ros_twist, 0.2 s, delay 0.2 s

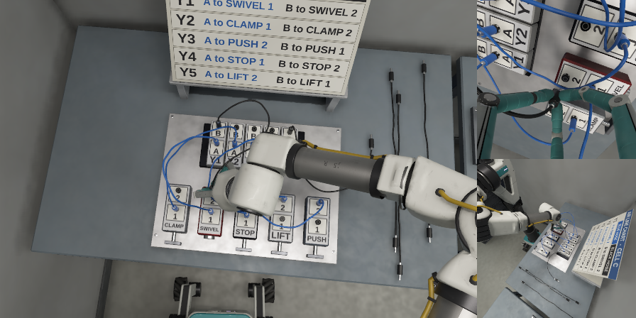R 482 3 108, 18 32 -93, -95 29 -8, 8, tips 0 -10 199, 8 6 198, -9 6 198. Base. Camera 310 -67 1083, 24 1 -97, 2 -100 -1

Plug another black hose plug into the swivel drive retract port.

twist: {linear: {x: -0.001, y: -0.001, z: -0.015}, angular: {x: -0.02, y: -0.11, z: 0.11}}
gripper: {position: 0.000}
thumb: {thumb_x: 0.000, thumb_y: 0.000, thumb_z: 0.000}
index: {index_x: 0.000, index_y: 0.000, index_z: 0.000}
middle: {middle_x: 0.000, middle_y: 0.000, middle_z: 0.000}
cmd_vel: {linear: {x: 0.000, y: 0.000}, angular: {z: 0.00}}
